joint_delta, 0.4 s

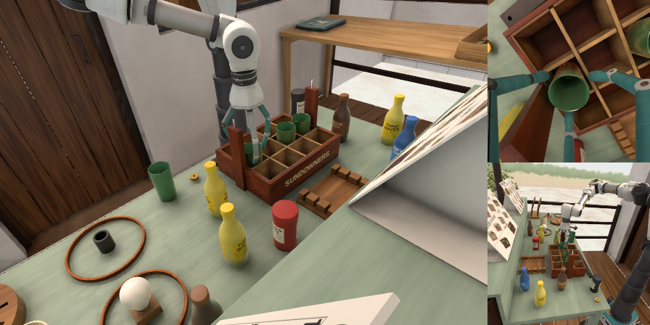R joints 45 89 -72 121 74 -68 25, 380 -486 105, 0 0 -100, 99 17 0, 68, tips 0 -40 199, 34 21 199, -36 21 200. Torso joints 493. Base. Camera 719 -1056 566, -43 67 -60, 87 48 -9

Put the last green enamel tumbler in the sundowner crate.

R513514516515520478497502t500499501i501501500m499500500 B500500500
